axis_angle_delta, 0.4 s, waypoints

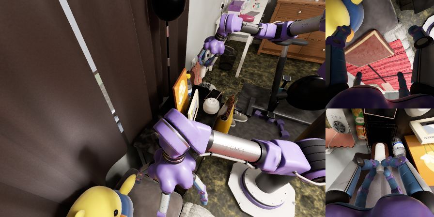R 535 -489 985, 31 -16 -94, 91 33 24, 19, tips 0 -16 176, 18 0 176, 1 23 178, -22 -2 178. L 759 298 1007, 8 19 -98, -24 -95 -20, 195, tips 0 110 179, 110 0 179, 0 -110 179, -110 0 179. Camera 743 452 1568, 7 -67 -74, -100 -4 -6

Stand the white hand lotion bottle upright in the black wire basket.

right position: 0.2 0.0 -2.1; gripper: 0.5; thumb: -0.1 0.3 -0.1; index: -0.5 -0.2 -0.3; middle: -0.8 -1.5 -0.8; ring: 1.2 0.9 -0.6
